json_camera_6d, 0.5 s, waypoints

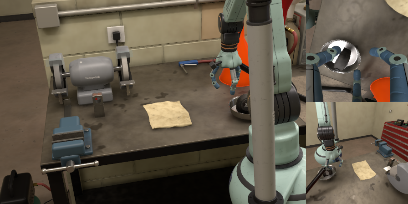R 288 -62 1474, 6 88 47, -19 -46 87, 67, tips 0 -47 147, 34 20 147, -34 20 146. Camera 786, -5 -88 -48
{"arm": {"position": [0.288, -0.062, 1.474], "rotation": [-0.979, 0.145, -0.140, -0.192, -0.455, 0.869], "gripper": 0.067, "thumb": [0.000, -0.047, 0.147], "index": [0.034, 0.020, 0.147], "middle": [-0.034, 0.020, 0.146]}}

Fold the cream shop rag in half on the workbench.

{"arm": {"position": [0.093, -0.034, 1.486], "rotation": [-0.976, 0.150, -0.160, -0.212, -0.451, 0.867], "gripper": 0.067, "thumb": [0.000, -0.047, 0.147], "index": [0.034, 0.020, 0.147], "middle": [-0.033, 0.020, 0.147]}}
